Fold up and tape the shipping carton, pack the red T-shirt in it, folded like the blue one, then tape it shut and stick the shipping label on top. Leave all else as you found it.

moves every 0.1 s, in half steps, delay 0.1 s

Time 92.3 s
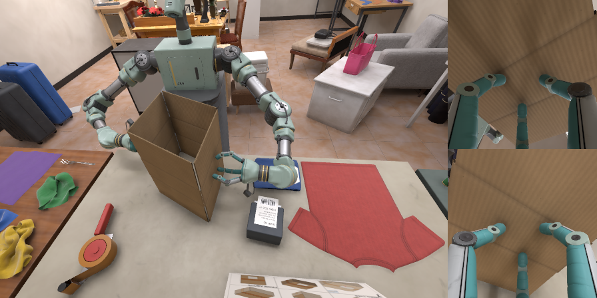C545 R415644407598500481481499402064t500460647i535520647m466520646e317634476 L485643371402500520480500402063t500539647i534480647m466480646e547623427

L501496506
hold
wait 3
R502496501
R506496499 L497496505
R507496500 L493496507
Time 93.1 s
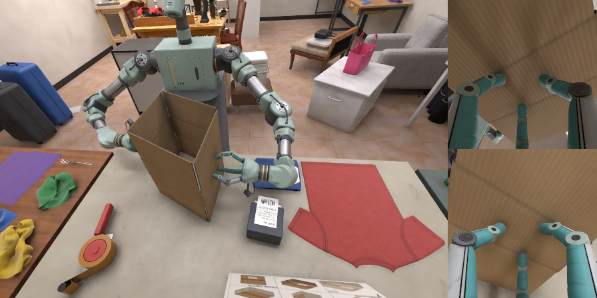C545 R415644407598500481481499402064t500460647i535520647m466520646e317634476 L485643371402500520480500402063t500539647i534480647m466480646e548623428

R508498498 L493496507
R507498500 L493498507
R508498498 L493498507
Ri500501500 Li501500500
Li501499500
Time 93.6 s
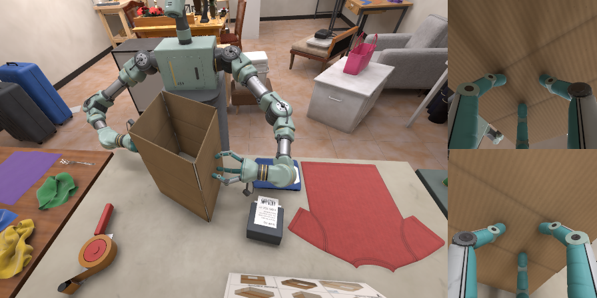C545 R416644407598500481481499402063t500460647i535518646m466520646e318634476 L485643372402500520480500402062t500540647i534481647m466480646e548624428

Lm499500500
hold
Ri500503501 Lt500501500i501498500m499499500
hold
Ri500504501m499501501 Lm499499501
Li502498501
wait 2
Ri500503500 Lt500499501m499498501
hold
Rm498501501 L491496506t500499500
Lm499498500
R504496501500500500500
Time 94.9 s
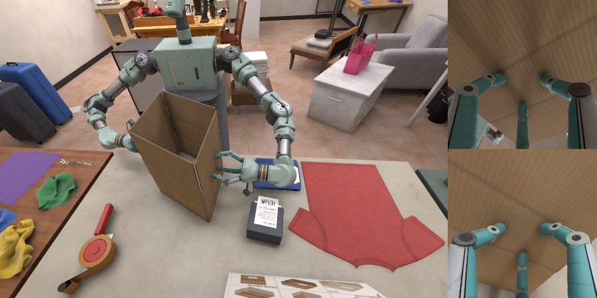C545 R416644407598500481481499402063t500460647i534521646m466519647e318634475 L485643372402500519481500402064t500541647i535480647m466481647e549624428

R504494501m498502501 L493494507i500499500m499497500
R504492501 L494492505
R504490501t500501500i501501501 L494490505
R503488499 L493488507
R501488496m499503500 L496486509499500502500
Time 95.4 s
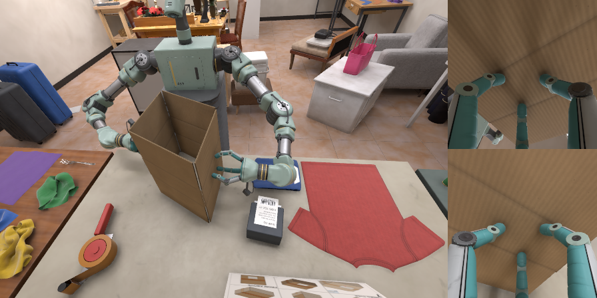C545 R416643406598501481481499402063t500460647i533521647m465519647e318634475 L485642372402500519481500402065t500540647i535480647m466479647e549623429

R500488490500498500500 L497488512
R498492484i503501500m499503500 L498490513500498500500t500498499i499500500m498500500
R497494483500496500500m500503500 L500494514
R495496482m500502500 L500494514500498500500t500498500
R495496482i502500501m501500500 L500496514t500500501
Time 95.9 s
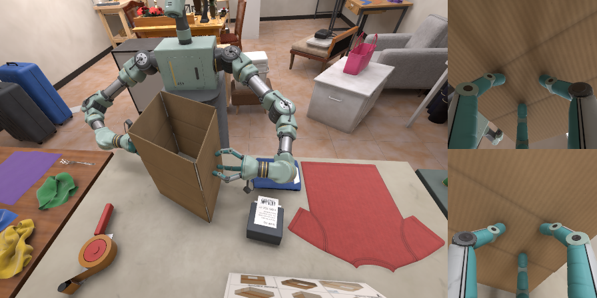C545 R415642404598501482482499402065t500460647i534521646m464522647e318633473 L485641373402500518482500402064t500539646i535480647m465480646e552623431

R498498482500498500500m501499500 L500496514500498500500i499499500
R498496482 L500496514500498500500t500501500i499499500m500500501
R498498482500496500500m501499500 L500496514500498500500m501501500
R498496482m501499500 L497498515499498502500i500501500
R498498482500496500500 L497498515499498502500
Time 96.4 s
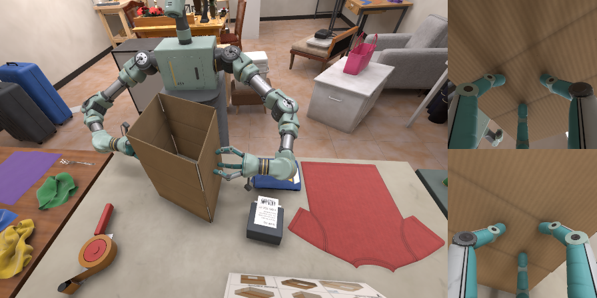C545 R414642400599500484484499401064t500460647i535518647m465521647e320633470 L486641375401500516484500401065t500541647i534479647m465481647e556624433

R499496480i501503500 L497498515t500498500
R501496481 L497496515500498500500t500497500
R501496481500498500500i501504500 L497496515
R500496483 L496496517t500496500
R501496481500498500500 L494498515500500500500i501498501
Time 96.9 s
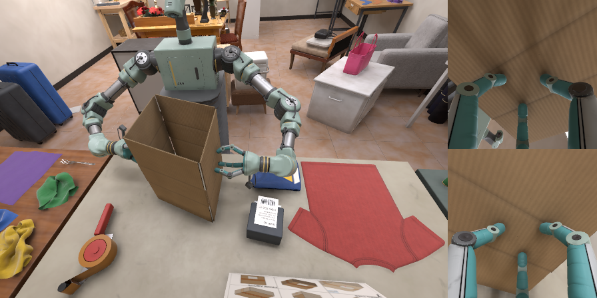C545 R412642396599500486486499401064t500459647i535520647m465520647e322633467 L486641377401500513487499401064t500541647i534481646m465481646e559624437

R501496481500498500500 L494498515
R501498481500498500500 L493498517500500500500m500499501
R501498481500498500500i500501501 L493498517500500500500
R504496481500498500500 L493498517500498500500t500497500i501498501
R504496481500498500500 L493498517i501498500
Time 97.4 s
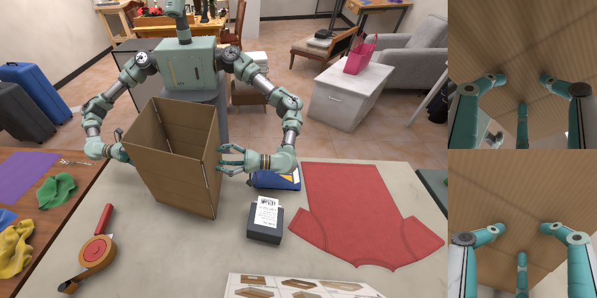C545 R411642391599500489489499401065t500459647i535521647m466520647e324632462 L487641379401500511489499401063t500540647i534481647m466480647e562624440

R504496481500498500500t500502500 L492498516i501498500m500499500
R504496481i499501500 L492498516500500500500
R504498481499498502500 L492498516
R504498483 L492498516500500500500
R505496486500498500500t500503500 L492498516
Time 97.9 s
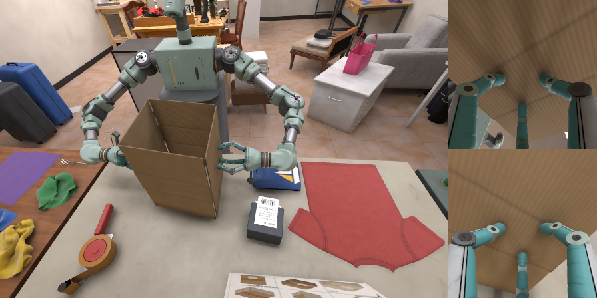C545 R410642387600500491491499400064t500459647i535521647m466520647e327632458 L488641381400500509491499400064t500540647i535479647m466480647e565624443

R505498486i499500500 L491498513i501500500
R505498489 L491498513500500500500
R507498490 L492498512
R507498493500500500500i499499500 L492498512
R506498495m499500500 Li500501500
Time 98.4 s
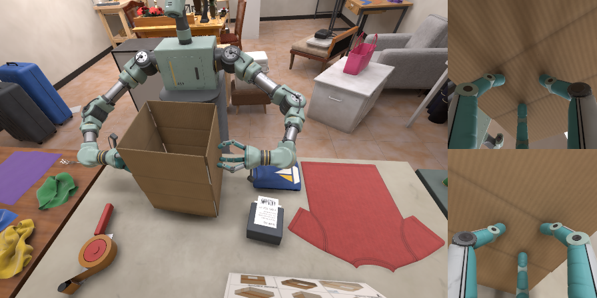C545 R409642384600500492492499400064t500460646i535521647m466520647e328632456 L488641383400500507493499400064t500539647i535479646m466480646e566624444

R506498495499500502500
Ri499498500 L493498507
R506498499500500500500 Lt500499499m499500500
hold
hold
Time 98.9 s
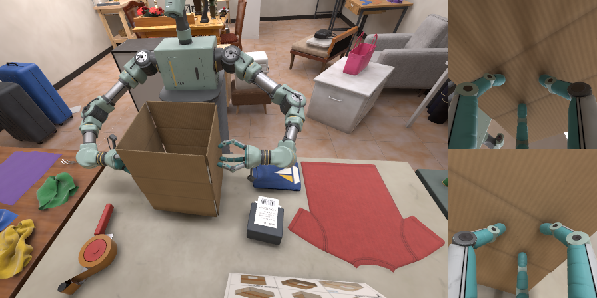C545 R409642383600500493493499400064t500460647i535521647m465520647e329631455 L488641383400500507493499400063t500539646i535480646m465480646e567624445

hold
Lt500500501m500499501
hold
R506498499 L493496507
R505498496t500501500 L493496510
R505498493 L494496513
R506498492 L493496514t500501500
R506498492m500499500 L493496514
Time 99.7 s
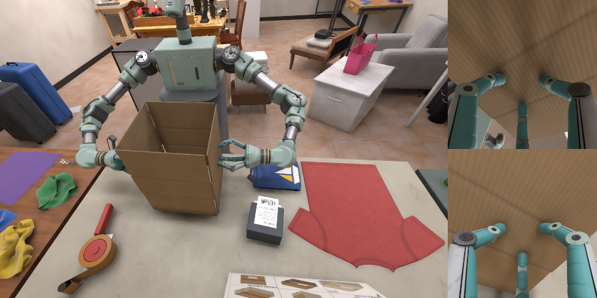C545 R409642382600500493493499400063t500460647i534520647m465520647e330631453 L488641384400500508492500400063t500539646i535480646m465480647e568624446

R505498493 L494496513
R506498495 L493498510t500502501
R505500496 L494500508
R506504499m500501500 L493502507
R506506499 L493506507
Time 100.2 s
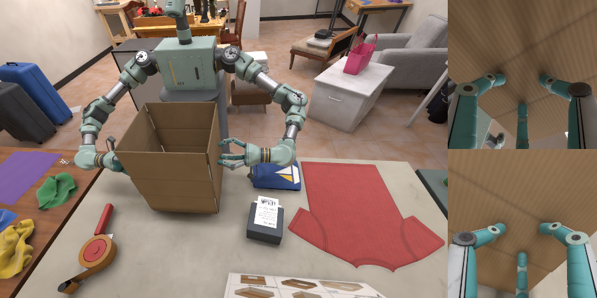C545 R409642381600500493493499400063t500460646i535520647m465519647e331631452 L488641386400500508492499400063t500539647i535480646m465480647e569624447

R506510499m500501500 L493510507
R506510499t500500501 L494510505
L492508504m500499500
R506504502
Ri500501500
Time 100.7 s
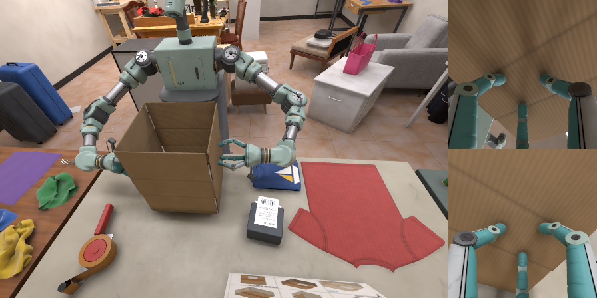C545 R409643380600500493493500400063t500461647i534519647m466520646e332632452 L488642386400499507493499400065t500540647i535480646m464480647e569625447

Lm501500499
Lm502500499
Rt500499500
Lt500501500
R503500502 L495500504
R498500503t500499500 L501500503m500501500
R491500503 L508500503
R482498505t500499500 L518498502
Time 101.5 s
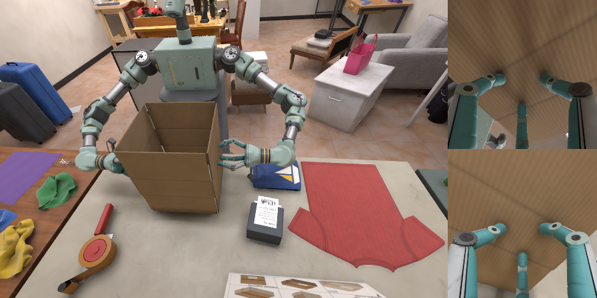C545 R409644380600500493493500400063t500461647i534520647m466520646e332632452 L488643386400500508492499400064t500540647i535480646m466480646e569625447

R475496505 L526496501500500500500t500499500
R471496507 L529496500
R472498505 L524496500
R476498503 L519498501
R483498503 L514498500
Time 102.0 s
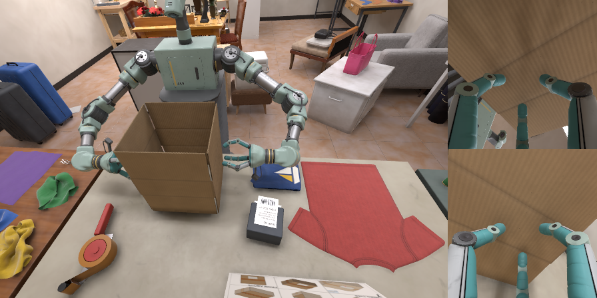C545 R404644381600500492492499400063t500460647i534520647m466520646e330631453 L493643386400500508492500400064t500540647i535480646m466480646e569624448

hold
hold
hold
hold
R499496502497500501500t500492500i508504500m492504500 L501496503497500501500t500508500i507496500m492496500
R499494502t500483500i515508500m485508500 L501494503t500517500i514492500m485491500
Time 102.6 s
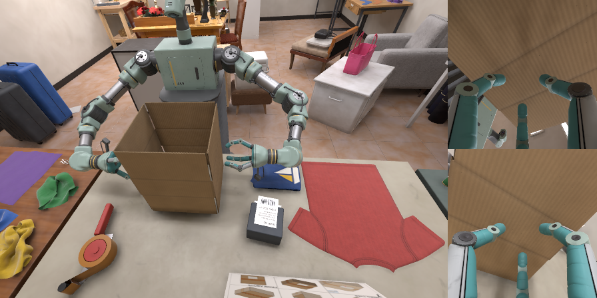C545 R402644381600500492492499400066t500458647i535521647m464521646e329630454 L495643386400500508492499400066t500541647i536480646m465480646e569624448

R498490503493500500500t500476500i521512500m479512500 L502490501493500500500t500524500i521488500m479488500
R497488505489500502500t500477500i523514500m477513500 L503488502490500500500t500526500i523486500m477486500
R495484504484500502500t500474500i524514500m476514500 L503482502483500500500t500526500i524486500m476486500
R495480504479498503500t500483500 L506480502480502501500t500516500
R492474504476498503500 L507474500476502500500
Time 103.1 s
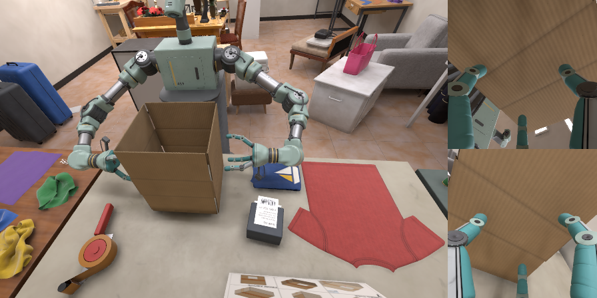C545 R401642381600501492492492401137t500424647i566539647m433538647e329630454 L496641386400500508492492401138t500577647i566462647m434462647e570624448

R492468504472498503500t500497499 L510472500471502500500t500504499
R491464506469500503500 L510466500466500501500t500502499
R490460508463500504500 L510462500463502501500
R490456508461498505500 L508458498460502502500
R491454506458498505500 L509456497457502502500
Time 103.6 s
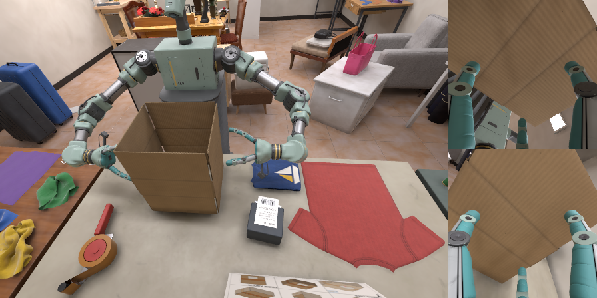C545 R399635381600501493494467406142t500418646i571541647m429541647e327627455 L498634385400502509491466406142t500582646i571459647m429459647e571621448

R493452507456498504500 L508456496454502503500
R493452507456498504500 L508456496454502503500
R493452507456498504500 L507456497454502503500
R494452508456498504500 L504454498456500501500
R497452508456498504500 L502456497456500501500
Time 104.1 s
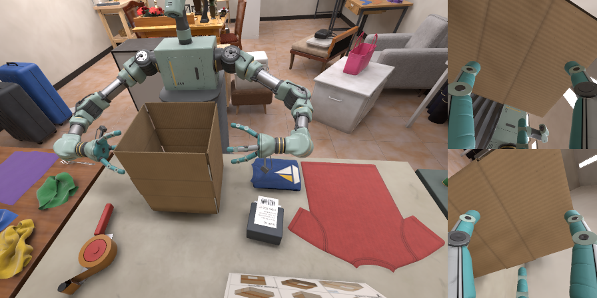C545 R398626382600502494496441420142t500418646i571541647m429541647e325625455 L500626384401503510490440421142t500582646i571459647m429459647e571619448

R497450508458498505500 L502454497456502501500
R500448507458498505500 L499454497455504498500
R500448507459498506500 L498450496456504497500
R502446508458498508500 L496446495457504495500
R502444508460496509500 L497444493457504495500
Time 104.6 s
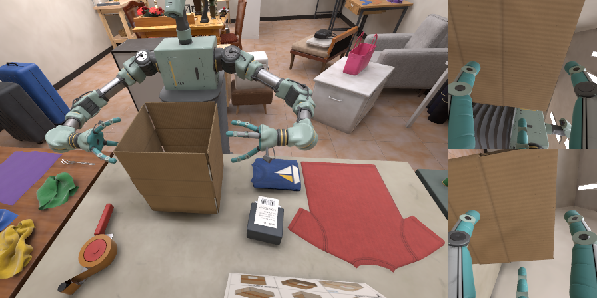C545 R398615382600504494500419442142t500418646i571541647m429541647e324621455 L500617382401508510488417445142t500582646i571459647m429459647e572616447

R503444509460496509500 L497442493456504494500e494468481
R506442509460496509500 L496444495456504494500
R506442509460496509500 L496446495456504494500
R506444509460498509500 L496450495457504495500
R506446509460498509500 L495454497457504495500
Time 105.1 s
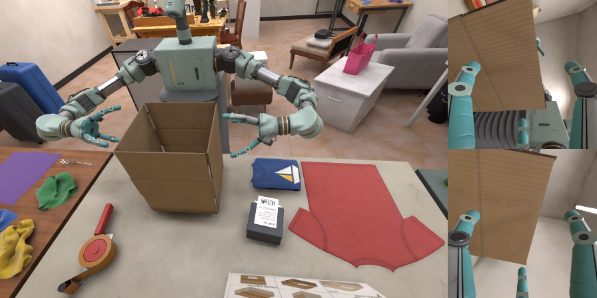C545 R399603384599510495508404472142t500418646i571541647m429541647e323615454 L499604380402516509482404478142t500582646i571459647m429459647e571609443

R507448507460498509500 L495458497458504494500
R508450506462496510500 L491464499465504488500
R512454503465496512500 L487470498474502482500
R521458502477496516500 L476474500484502474500
R530460501488498521500 L464476502491500470500
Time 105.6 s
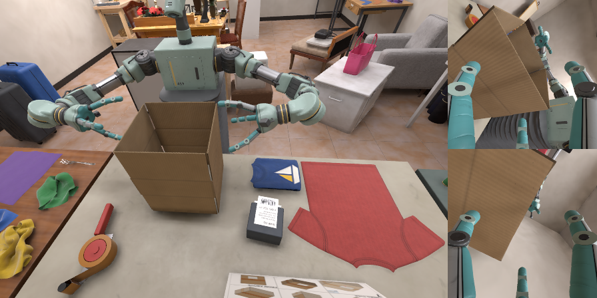C545 R401593384598517494516401498142t500418646i571541647m429541647e323609451 L497598379404528506472404501142t500582646i571459647m429459647e570603441

R540464501499500523500 L455480506494500469500
R548468501501500523500 L451482508497500472500
R549474499501500520500 L451486508498500474500
R546478500500500517500 L457488507497500479500
R539482500500500514500 L464492507500500483500
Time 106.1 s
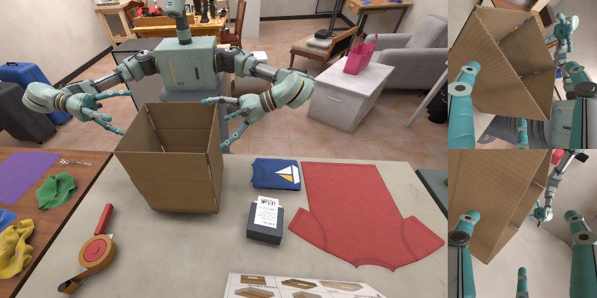C545 R410587383595532494532405499142t500418646i571541647m429541647e327599445 L488595379412547506453412503142t500582646i571459647m429459647e566596436

R530486501501502513500 L472494505499500487500
R521490502 L479496505500500490500
R513494502501500506500 L485496504
R506494502
hold
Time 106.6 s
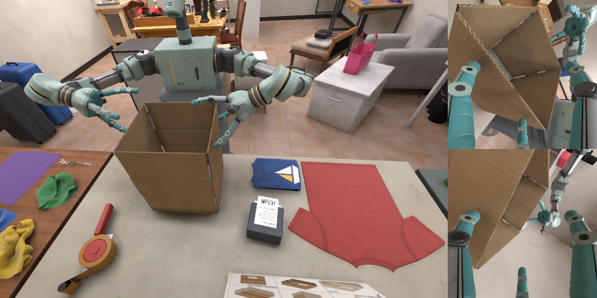C545 R415586383592538494538407498142t500418646i571541647m429541647e329596442 L483595380415553506447415504142t500582646i571459647m429459647e563593433

hold
R501498503
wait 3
R502498504
R505498503 L496496502
R508496503 L493496503499500497500
R511496502 L488496504
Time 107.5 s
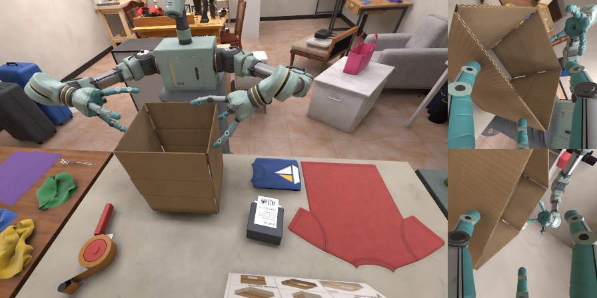C545 R415585383592538494538407498142t500418646i571541647m429541647e330596442 L483595380415553506447415504142t500582646i571459647m429459647e563593433

R512498501 L487498505
R513498502 L485498504
R515498503499500502500 L485498504
R515498503 L483498503
R515498503 L483498503
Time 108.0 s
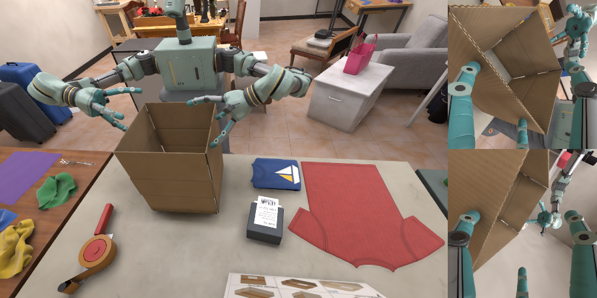C545 R418585383592538494538408499142t500417646i571541647m429541647e331595441 L480595380416554506446416504142t500582646i571459647m429459647e562593432

R514498500t500501501 L483500503
R516498501 L485500504499500497500
R516500501500500500500 L485500504
R515500503 L485500504
R515500503500500500500 L483500503i500501499
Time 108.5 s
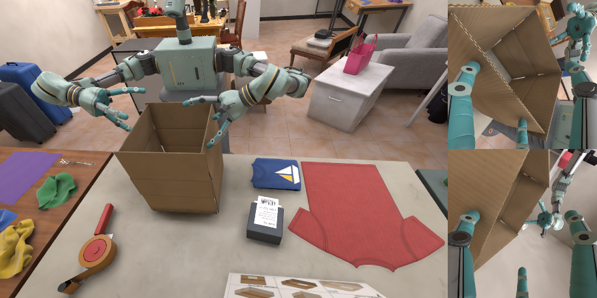C545 R421586383592539494539408498142t500417646i571541647m429541647e333595439 L477595380417555505445417504142t500582646i571458647m429459646e561593431

R516502501 L483500503
R516502501500500500500t500502501 L482500505500500500500m501501500
R516502501 L482500505i500501500
R515502503500500500500 L482502505498500499500
R516502501500500500500 L482502505i500502501m502502501
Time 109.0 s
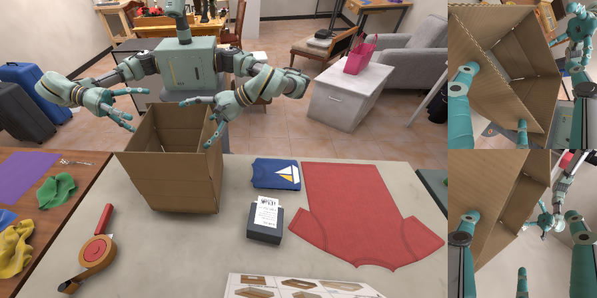C545 R424586383591540494540408498142t500417647i571541647m429541647e334595438 L475596380417556505445417504142t500582646i571458645m428458646e560593430

R516502501t500503501 L482502505
R518504502 L483502503500500500500i499502502
R518504502 L483504503501500498500i499503502
R516504501500500500500 L483504503m502503502
R516504501 L482504505
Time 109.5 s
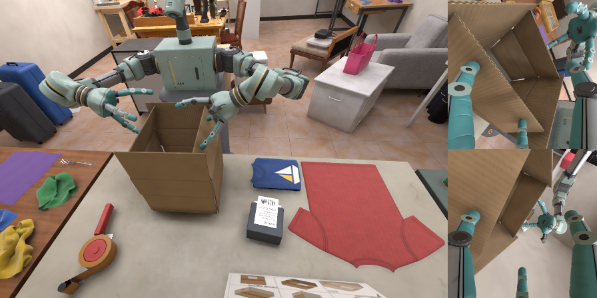C545 R427587382591541494541409498142t500418647i571541647m429541647e336594437 L472597380418557505443418503142t500582646i571459647m429458646e558593429

R516504501 L484504506
R516506501 L484506506500502500500
R516506501 L484506506
R516506501 L483506503498500499500i498502500
R516508501500500500500 L483506503
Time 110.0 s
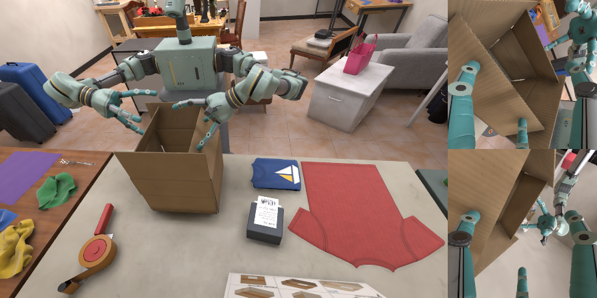C545 R430588382590542494542409498142t500418647i571541647m429541647e337594436 L469598381419558506442418504142t500582646i572459647m429459647e557593428

R516508501 L483506503500500500500
R516508501t500503500 L483506503501500498500
R515506503 L485506504
R515508503 L485506504
R515508503 L485508504i498501501
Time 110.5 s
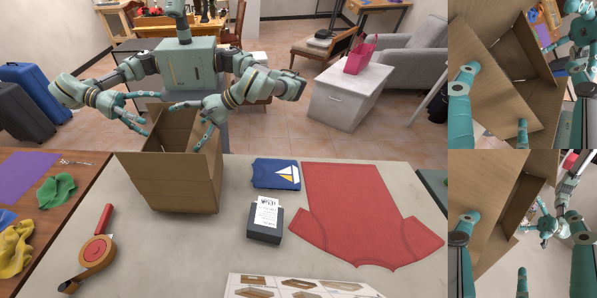C545 R433590382590543494543410498142t500418646i571541647m429541647e338595435 L466599381420559505441419504142t500582646i571460646m429459647e556593427

R516508501 L485508504500500500500
R516508501500500500500 L485508504
R513508502t500503502 L485508504498500499500
R513508502 L485508504
R513508502 L485508504i498501501m502502500
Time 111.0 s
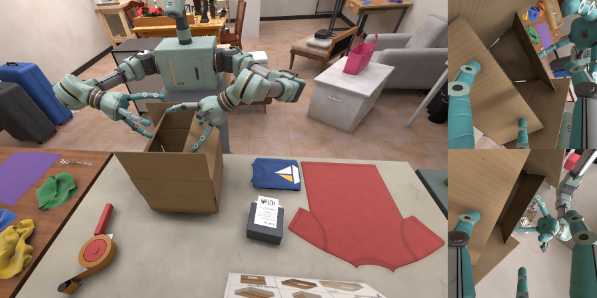C545 R435591382589544494544410498142t500418646i571541647m429541647e339595434 L464601381420560505440420504142t500582646i571460646m429459647e555594426

R514510500 L485510504500500500500
R513510502 L486510503i499500501
R513510502500500500500 L486510503501500498500
R513510502 L488510504m502501501
R513510502 L488512504
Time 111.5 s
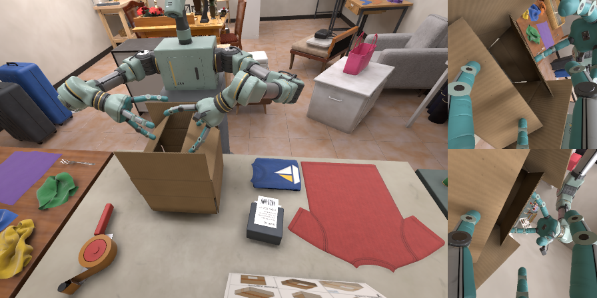C545 R437594382589545494545411498142t500418647i571541647m429541647e341596433 L461603381421561505439421504142t500582646i571459647m430460646e553594425

R513512502 L488512504500500500500i498501501
R513512502 L488512504m501500501
R513512502 L488512504501500498500
R513510502 L489512502
R513510502500500500500 L491512503
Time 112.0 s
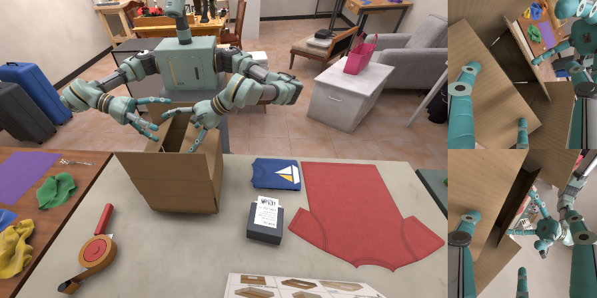C545 R439596382589546494546411498142t500418647i571541647m429541647e342597432 L459606381422562505438422504142t500582646i571459647m430460647e552595424

R511512502 L491512503500500500500i499500501m501500501
R511512502 L491512503
R511514502t500502501 L491514503498502499500
R511514502 L491514503i499500500m500499500
R511514502 L492514502501500498500
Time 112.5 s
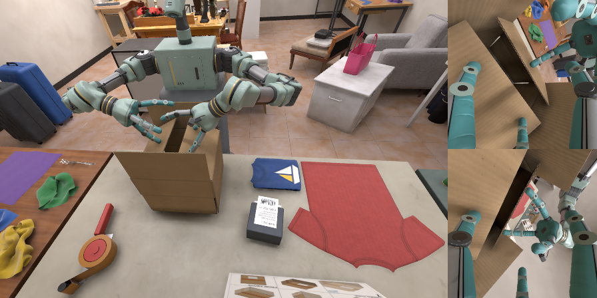C545 R441599381588547494547412498142t500419647i571541647m429541647e343598432 L458608381422563505437422505142t500582646i570459648m430460648e551596424

R509514501500500500500 L492514502501500498500
R509514501t500501500 L493514503m500498499
R509512501 L492514504
R509512501 L493516503i500500499
R509514501t500499500 L493516503501500498500
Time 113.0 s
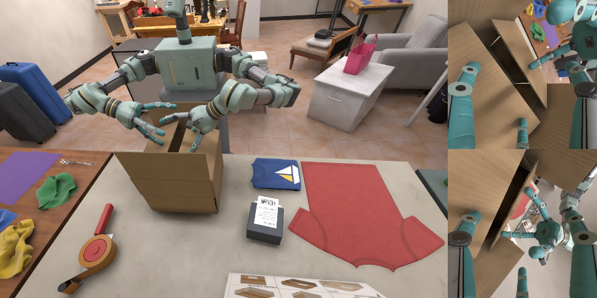C545 R443601381588547494547412498142t500419647i571541647m429541647e344599431 L456611381423564505436423504142t500582646i571459647m429459647e550597423

R508514503500500500500 L493516503
R506514502 L493514503
R506514502 L493514503498500499500
R506516502 L495514504
R506516502500500500500t500499499 L495514504
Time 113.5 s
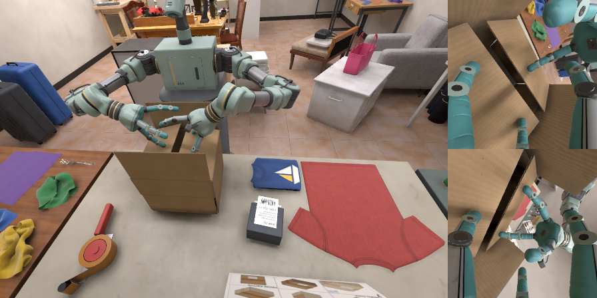C545 R444604381587548494548412498142t500419647i571541647m429541647e344600431 L455614381424565505435424504142t500582646i571459646m429459647e550598423

R506516502t500499499 L495514504501500498500m500498499
R506516502 L496514502499500497500
R506516502500500500500 L496516502499500497500
R504516501502500501500t500498500 L496516502499500497500i500500501
R504514501501500503500 L496516502501500496500
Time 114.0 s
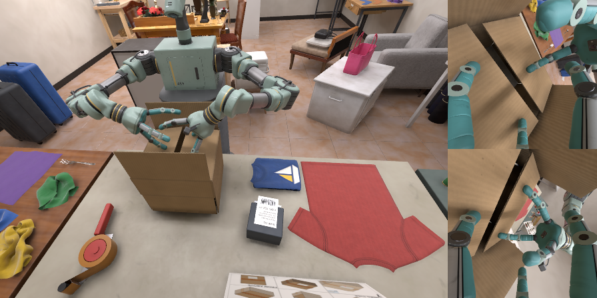C545 R445607381587549494549413498142t500419647i571541647m429541647e345601431 L454617381425566505434425504142t500582646i571459646m429459646e549599423

R504514501501500503500 L498516503499500494500
R504514501501500503500t500498499 L498514503499500494500i500499500m500499500
R503516502501500503500 L498514503499500494500
R503516502501500503500 L498514503500500493500
R503514502499500504500t500498499 L498516503500500493500
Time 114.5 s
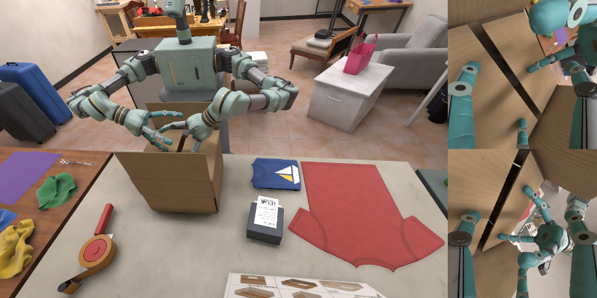C545 R446610381585552495552414498142t500419647i571541647m429541647e345601430 L454620381428569505431428504142t500582646i571460647m429459646e548599422

R503514502499500504500 L498516503500500493500m499498500
R503514502499500504500 L498516503500500493500i500498499
R503516502501500503500t500497499 L498514503498500492500m499498500
R503516502502500504500 L499514502498500492500
R502516501501500506500 L499514502498500492500i500498500
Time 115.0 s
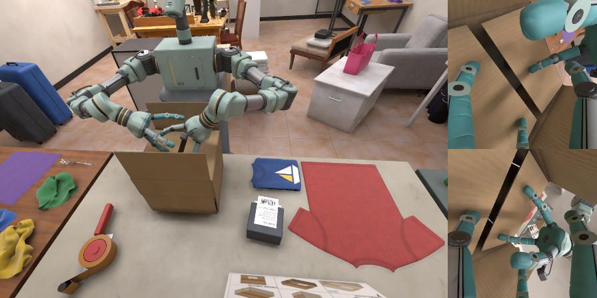C545 R446613381584555495555416498142t500418647i571541647m429541647e346601430 L453623382432573505427432505142t500582646i571459646m429459647e547598421

R502516501t500497499 L499514502500500493500i500498500
R502516501499500504500 L501514503500500493500
R502516501499500504500 L502514501500500493500
R502516501501500506500 L502516501498500492500
R502516501 L502516501498500492500
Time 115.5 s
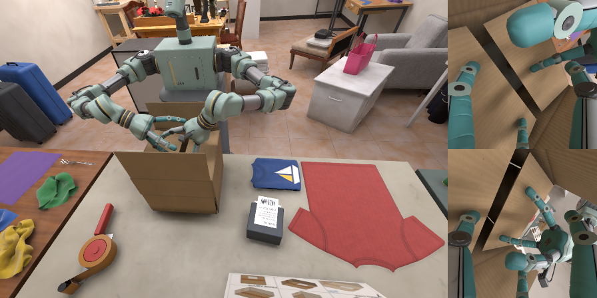C545 R447616381581558495558419498142t500418647i571541647m429541647e347600429 L453626382436577504423436505142t500582646i571459647m429459647e545597420

R502516501501500506500 L503514502500500493500m500497499
R499516502 L503514502500500493500
R499514502499500504500 L503514502500500493500
R499514502499502504500 L503514502498500492500
R499514502501502506500 L503514502498500492500
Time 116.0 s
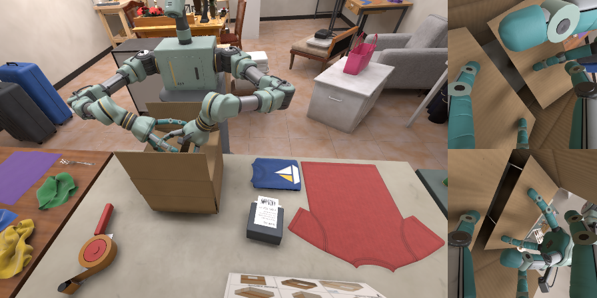C545 R447619381579561495561421497142t500418647i571541647m429541647e347600429 L453629382440580504420440506142t500582646i571459647m429459647e545597420

R499516502501500506500 L504514501498500492500
R499516502501500506500 L504514501500500493500
R498516503499500504500 L504514501500500493500
R498512503499500504500t500497499 L503512502500500493500
R496512502499500504500t500497498 L503510502500500493500
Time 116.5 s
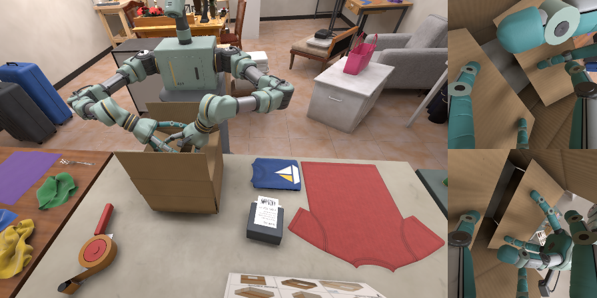C545 R446622381577564495564423497142t500418647i571541647m429541647e348600429 L454632381445583504417445506142t500582646i571459647m429459647e544596419

R497510501 L503508502499500494500
R497508501501500503500 L503506502499500494500
R497506501 L503504502
Rt500496499
L501500503
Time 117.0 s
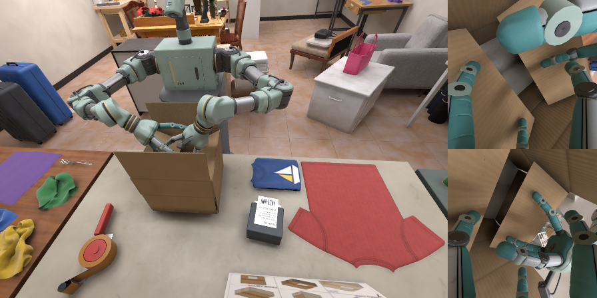C545 R446624381575566495566425497142t500418646i571541647m429541647e348600429 L455634381448585504415448506142t500582646i571459647m429459647e543595419

R499502502
Rt500497499
hold
hold
Rt500498500
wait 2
Rt500498499
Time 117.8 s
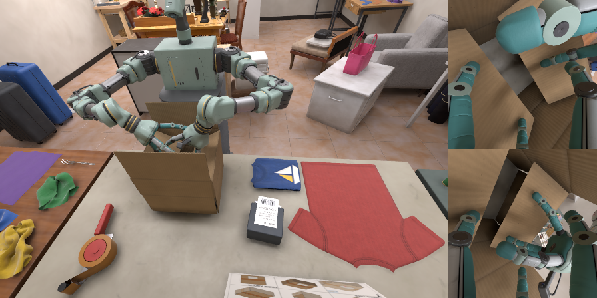C545 R446624381575566495566425497142t500418647i571541647m429541647e348600429 L455634382448585504415448506142t500582646i571459647m429459647e543595419

Li501498499m499498499
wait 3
Rt500497499
Rt500497498 Li500499499
hold
hold
Li500499500
Rt500496499
hold
hold
Rt500497499
Li500499500
hold
hold
R499496502 L499496502
R501492503499500497500 L499490502499500504500i500499500
